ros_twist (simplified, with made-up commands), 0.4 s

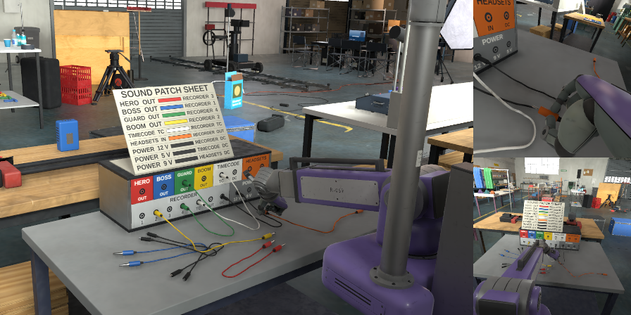R 681 -25 61, 43 8 -90, 18 -98 0, 0, tips 18 36 105, 20 56 103, 7 32 71, -8 29 64, -17 31 57. Base. Camera -682 967 751, 81 -51 -28, -53 -85 4

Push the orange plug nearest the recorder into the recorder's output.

twist: {linear: {x: 0.002, y: 0.000, z: -0.001}, angular: {x: 0.00, y: 0.00, z: 0.00}}
gripper: {position: 0.000}
thumb: {thumb_x: 0.000, thumb_y: 0.000, thumb_z: 0.000}
index: {index_x: 0.000, index_y: 0.000, index_z: 0.000}
middle: {middle_x: 0.000, middle_y: 0.000, middle_z: 0.000}
ring: {ring_x: 0.000, ring_y: 0.000, ring_z: 0.000}
little: {little_x: 0.000, little_y: 0.000, little_z: 0.000}
cmd_vel: {linear: {x: 0.000, y: 0.000}, angular: {z: 0.000}}
